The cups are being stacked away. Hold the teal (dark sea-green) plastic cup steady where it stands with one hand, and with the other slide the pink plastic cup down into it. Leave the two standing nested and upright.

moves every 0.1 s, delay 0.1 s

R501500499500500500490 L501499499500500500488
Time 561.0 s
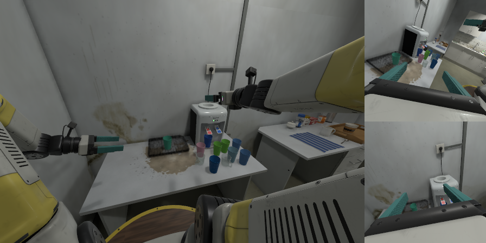C524 R543533394481521596598496520110e536499245 L425585378581530551556489418110e406500296

R501504502 L502502503
R501511507499499500500 L505507510500499501500
R501521515498499500500 L508514520500497502500
R501531521497499499500 L511520529499496502500
R501538524496498499500 L513524535499496502500
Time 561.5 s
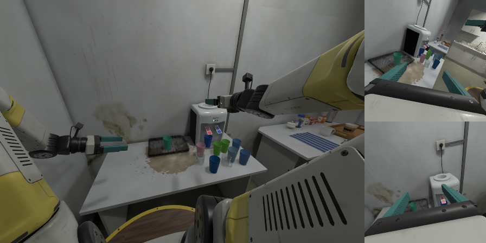C524 R543540399480523595598497521100e538497251 L428590384579531553558490419110e405501299

R502542525496498499500 L515526539500495503500
R503545525496498499500 L515528541499494504500
R503546525496498499500 L515528541499494503500
R503546524496498499500 L515528541499495503500
R503547522495498499500 L514528541499495504500
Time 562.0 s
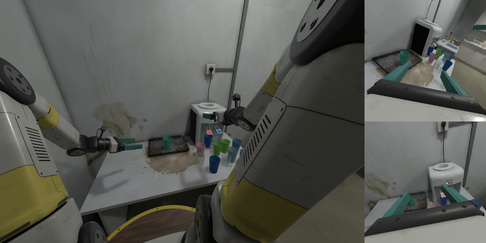C524 R544564414477531592597497526100e541490280 L436605407573536558565491425098e402510314

R502548521495498499500 L514527541500494504500
R502548521496498499500 L514528541500494503500
R502548521496498499500 L514528541499494503500
R502548520496498499500 L514528541499494503500
R502548519496498499500 L514527541500494503500
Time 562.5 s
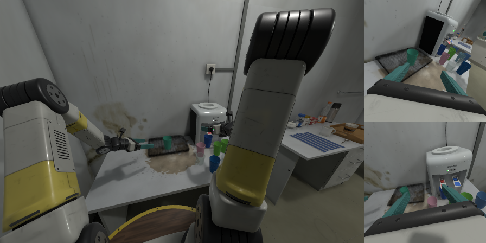C524 R545591426473539588595497530100e543493314 L444621430565541564572494431098e402522331

R502548519495498499500 L514527541500495503500
R501548519495498499500 L514528541499495503500
R500548520496498499500 L514528541499494503500
R499547520496498499500 L514527540500494503500
R498545519496498499500 L514525539500495503500
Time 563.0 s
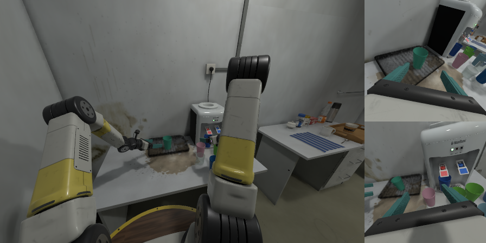C524 R546618437470547583594499534100e546506343 L453637452557545569578497438098e408537347

R497540518496498499500 L513522535500495503500
R497533516497498499500 L511519529500495503500
R496524513498499500500 L509514522500496502500
R496517510498500500500 L507510516
R497510506 L504505509500498501500
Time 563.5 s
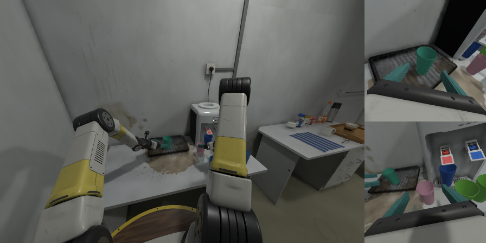C525 R544638446466552578592501540100e547522359 L458649466548548573584499445098e417552354

R498503502 L501501503
R499499499
hold
hold
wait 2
R499498498 L499499497
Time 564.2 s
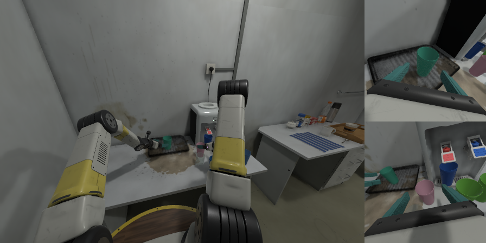C525 R543640447466553578592500539100e547524361 L459650468547548574585500447098e419554356

hold
hold
hold
R496503506 L504502505
R493508513 L508507511
R490513519 L513513518
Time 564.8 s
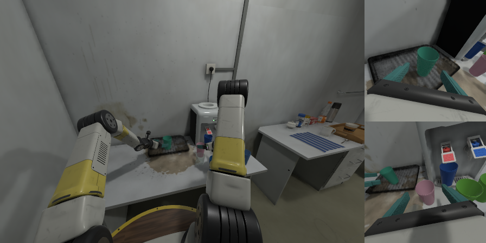C524 R543640449468553579593500537100e546524362 L461650471548548573583500445098e418554360

R490514520 L516515522
R492511517 L516514521
R494507511 L513512518
R496503505 L509508514
L506505509
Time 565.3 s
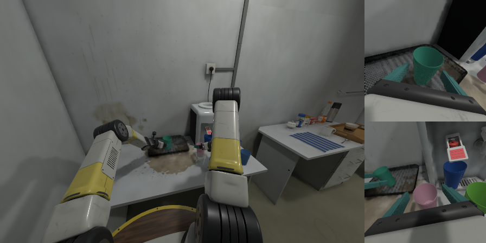C525 R538647457466553578592501540100e544532368 L467658480547549574584500446098e427568362

L503502503
hold
hold
R500499498500500500466 L499499499500500500465
hold
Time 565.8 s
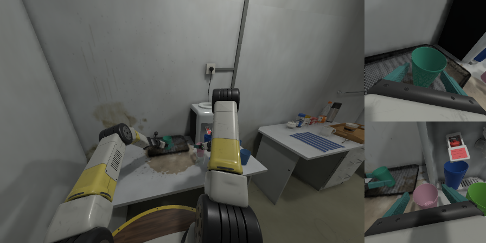C525 R538648458466553578592500539100e544533368 L469660482547548574584500447098e429572363

R499499499 L500499498
hold
hold
hold
hold
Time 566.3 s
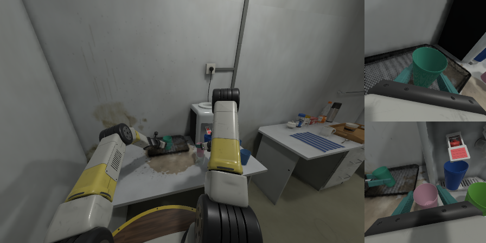C525 R538648458466553578592501539070e544533368 L469660483547549574584500446068e429572363

hold
R500490499500499500500 L500499498500500500496
R499479499500498500500
R497467498500496500500
R494458498500493500500
R490452497500490499500
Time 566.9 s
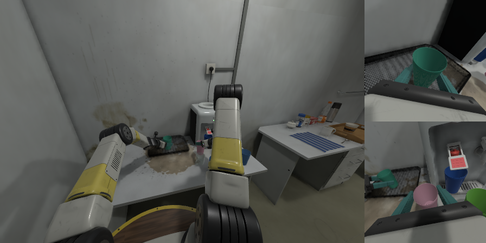C525 R537637458463553576590501544070e545524361 L469660482547549574584500446067e429572363

R484450496500488500500
R474454495500487500500
R464461494500486500500e489485488
R454474493500486500500
R449487493500487500500
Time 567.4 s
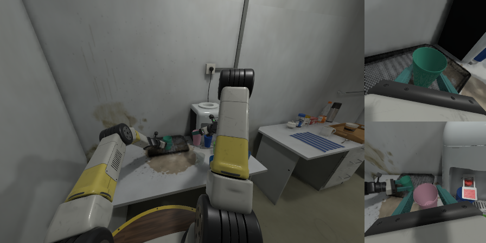C525 R523614456447553566577500563070e542514352 L469660483547549574584500446067e429572363

R446494496501488501500
R445497501500488501500
R448499509500491500500
R451499517500494500500
R455499525
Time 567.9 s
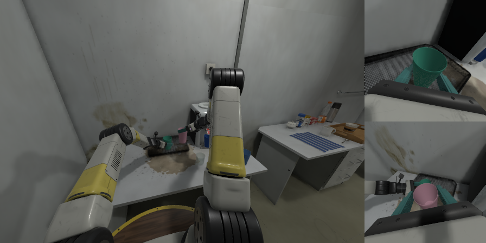C525 R497612457435553554564500577070e535515355 L469660483547549574584500446067e429572363

R458499531
R462499533501500500500
R466499533
R471501528
R475504522
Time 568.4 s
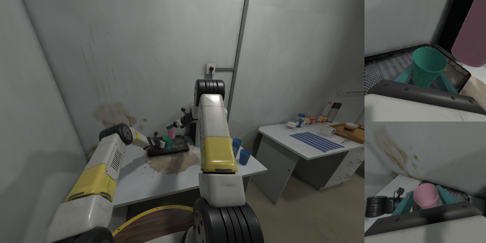C525 R475612473433553551561501579070e524525365 L469660482547549574584500446067e429572363

R482507515e484519513
R487507509
R494504503
hold
hold
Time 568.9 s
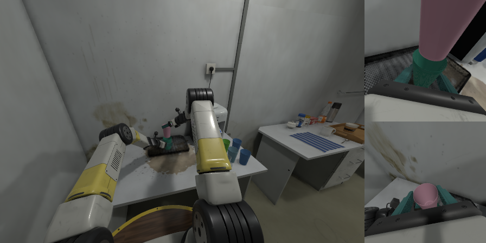C525 R465616481433553552562500579070e518533370 L469660482547549574584500446067e429572363

hold
R500506499
R500515499
R500524499
R500530499
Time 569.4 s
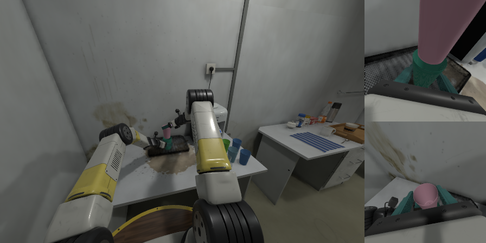C525 R465619481433553552562500579070e518535371 L469660482547549574584500446067e429572363

R500532499
R500531498
R501526498
R500520498
R500514498
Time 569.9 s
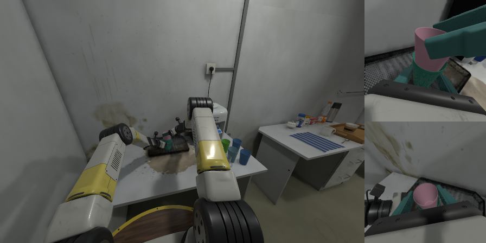C525 R466636481433553552562500579070e520544376 L469660482547549574584500446067e429572363

R500509499
R500506498
hold
hold
R500499499500500500500
hold
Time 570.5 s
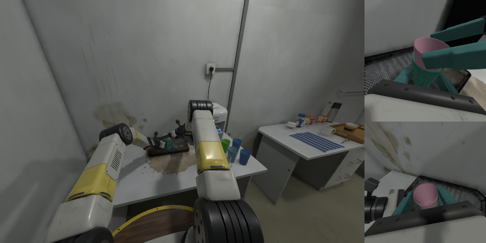C525 R465640481433552552562500579070e520547378 L469660482547549574584500446068e429572363

hold
hold
R500498498500500500520
hold
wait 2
L500499498501500500528
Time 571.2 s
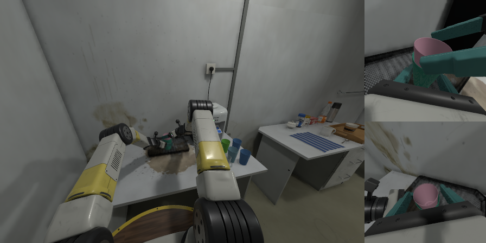C525 R465639481433552552561500579090e520547378 L469660482547549574584500446068e429572363

R504497495
R511494490 L499499498500500500500
R519487484
R525479478 L500499499
R530474474500500499500
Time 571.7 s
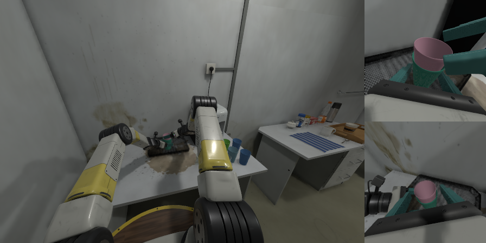C525 R472636476433552553562500579090e524542375 L469660482547549574584500446091e429572363

R533473472 L500498498
R531474473 L497495493
R528477476 L492491486
R523481480 L486485477
R518485484 L482480470
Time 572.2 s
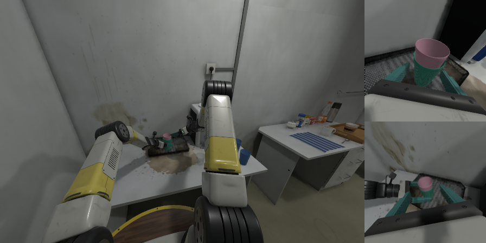C525 R488622463434553553562499578090e533525364 L466658479547549574585500447096e426569362

R510491491 L478477465
R503496496 L477476461
L478476463
L480478467
L484483473
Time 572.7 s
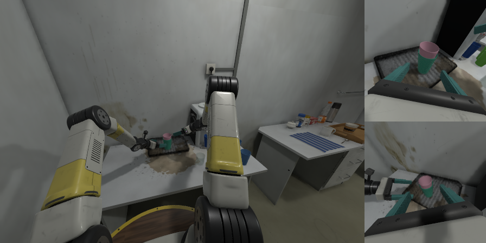C525 R492619460433553552562500579090e536521361 L454644459546548574585501447096e414545350

L488487478
L493492486
R500499499
hold
L500499499
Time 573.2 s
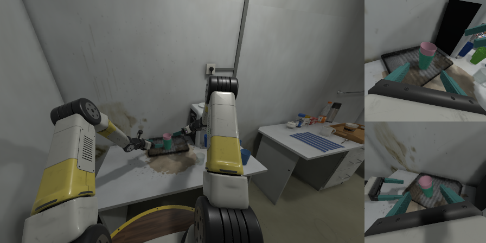C525 R492619460433553552562500579090e536521361 L450641453547548574585500447096e411540346

hold
hold
hold
hold
hold
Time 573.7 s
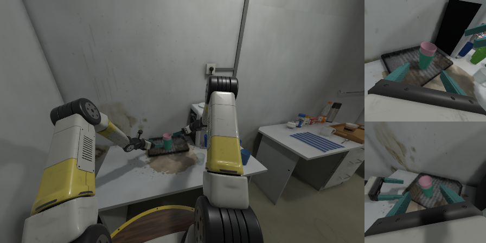C525 R492619460433553552562500579090e536521361 L450641453547548574584500446096e411540346

hold
hold
hold
hold
hold
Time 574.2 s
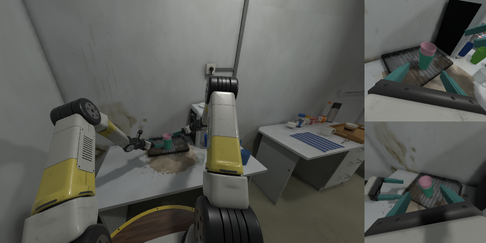C525 R492619460433553552562500579090e536521361 L450641453547548574584500446096e411540346

done
